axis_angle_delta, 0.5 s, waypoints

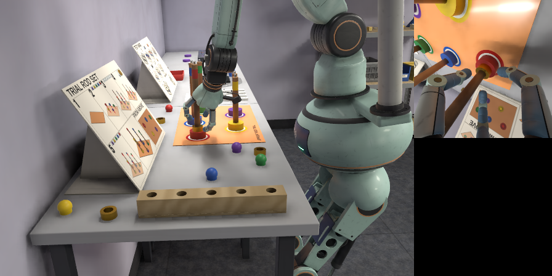R 379 -69 70, 27 -47 -84, 53 80 -28, 53, tips 0 -32 147, 33 19 147, -29 16 147. Base. Camera 347 1066 433, 1 -94 -35, -100 0 -4

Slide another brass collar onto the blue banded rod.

position: -0.9 5.8 4.0; rotation: -0.23 0.81 -0.54 0.1; gripper: 5.3; thumb: 0.0 -0.1 0.0; index: -0.3 -0.2 -0.1; middle: 0.0 0.0 0.0
base: 0.0 0.0 0.0
